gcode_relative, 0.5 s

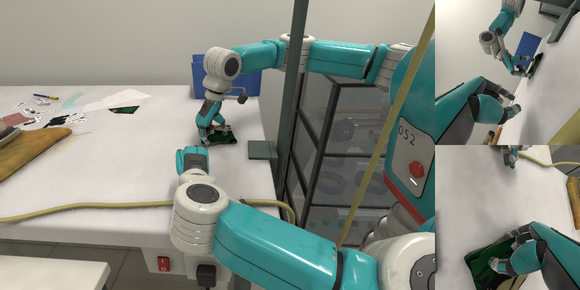R 448 -98 796, -30 -19 -94, 79 50 -35, 21, tips 10 9 82, 10 51 82, 4 28 49, -6 26 44, -14 25 40. L 474 36 812, 31 -64 -70, 0 74 -67, 3, tips 10 -22 82, 10 -40 83, 4 -29 49, -6 -27 44, -14 -26 39. Camera 398 357 1058, 9 -85 -52, -100 -9 -3

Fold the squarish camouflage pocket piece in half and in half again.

T1 G91 G1 X-2.8 Y-1.8 Z-4.8 A9.2 B-14.4 C-1.2 S25.7
T1 M100 (thumb) 0.1 1.5 0.0
T1 M100 (index) 0.4 -0.6 0.1
T2 G91 G1 X-0.1 Y-0.4 Z0.0 A0.0 B0.0 C0.0 S2.8
